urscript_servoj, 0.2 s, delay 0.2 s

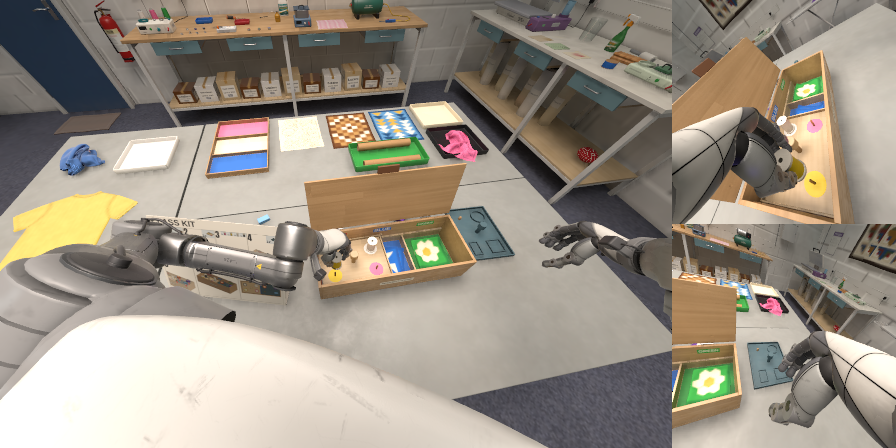R joints 94 93 -135 126 9 -27 123, 545 -372 316, 4 26 -97, 98 -17 0, 49, tips 13 18 134, 25 83 135, 7 84 135, -11 84 131. L joints 21 52 -69 137 5 -68 58, 414 129 178, 0 -1 -100, -87 50 0, 28, tips 15 -28 134, 25 -71 135, 6 -74 135, -11 -67 131. Torso joints 912. Base. Head 20 54. Camera 122 24 801, 54 20 -82, 34 -94 0
servoj([1.6325, 1.6149, -2.3568, 2.1984, 0.1487, -0.4670, 2.1480]) # right
rq_move(134) # right
set_thumb([0.013, 0.018, 0.134]) # right
set_index([0.025, 0.083, 0.135]) # right
set_middle([0.007, 0.084, 0.135]) # right
set_ring([-0.011, 0.084, 0.131]) # right
servoj([0.3683, 0.9163, -1.2122, 2.3985, 0.0921, -1.1945, 1.0163]) # left
rq_move(186) # left
set_thumb([0.015, -0.028, 0.134]) # left
set_index([0.025, -0.071, 0.135]) # left
set_middle([0.006, -0.074, 0.135]) # left
set_ring([-0.011, -0.067, 0.131]) # left
set_torso([0.912])
set_base([0.000, 0.000, 0.0000])
set_head([0.3508, 0.9507])

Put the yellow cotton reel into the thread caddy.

servoj([1.6328, 1.6143, -2.3571, 2.1981, 0.1497, -0.4674, 2.1477]) # right
rq_move(135) # right
set_thumb([0.014, 0.018, 0.134]) # right
servoj([0.2717, 0.8174, -1.2101, 2.3023, -0.0613, -1.2641, 1.1182]) # left
rq_move(223) # left
set_thumb([0.013, -0.040, 0.131]) # left
set_index([0.024, -0.065, 0.134]) # left
set_middle([0.006, -0.068, 0.134]) # left
set_ring([-0.011, -0.068, 0.131]) # left
set_base([0.000, 0.000, 0.0002])
